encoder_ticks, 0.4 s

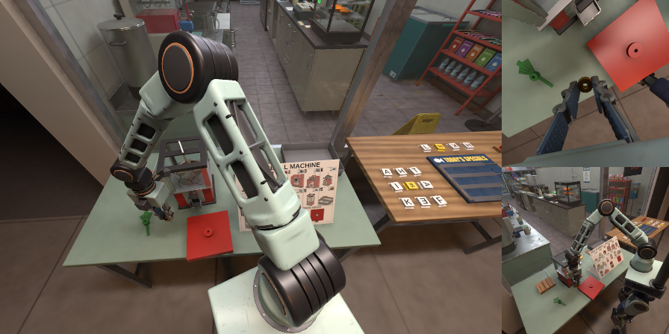R joints -8 45 34 107 -38 40 -82, 425 264 165, 0 0 -100, -56 -83 0, 25. Torso joints 430. Base. Camera -8 104 823, 60 -26 -75, -40 -92 0
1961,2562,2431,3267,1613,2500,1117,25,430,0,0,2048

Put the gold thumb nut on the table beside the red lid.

1843,2685,2316,3222,1567,2389,1290,0,430,0,0,2048
